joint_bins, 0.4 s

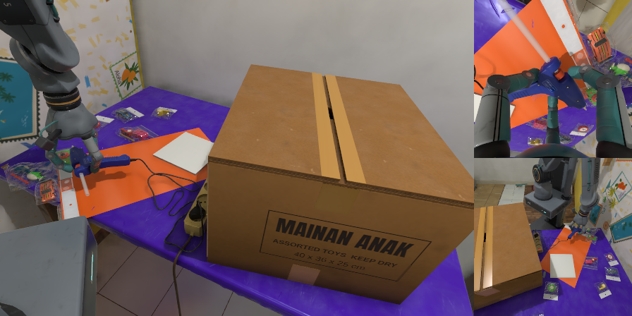R joints -77 37 120 -7 27 -57, 158 413 67, 0 0 -100, -60 80 0, 45, tips 0 -29 146, 30 17 146, -25 14 145. Torso joints 355. Camera 283 -154 480, 33 72 -61, 93 -36 7

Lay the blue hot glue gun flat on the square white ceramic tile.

156 136 108 124 142 74 55 128 128 128 128 128 128 128 128 128 128
